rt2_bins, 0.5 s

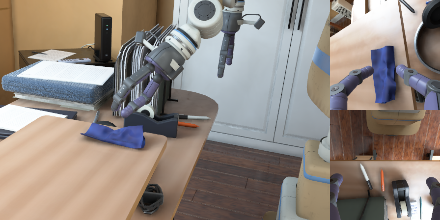R 339 -72 951, 0 0 -100, 0 100 0, 126, tips 0 -74 146, 0 74 147. L 467 346 946, 51 46 -73, -2 -84 -54, 34, tips 0 25 146, 0 -25 147. Camera 192 1032 1222, 25 -90 -35, -95 -29 7

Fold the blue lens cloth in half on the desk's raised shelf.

0 128 128 128 128 128 128 0 128 128 128 128 128 128 117 134 141 78 130 139 186 128 128 128 128 128 128
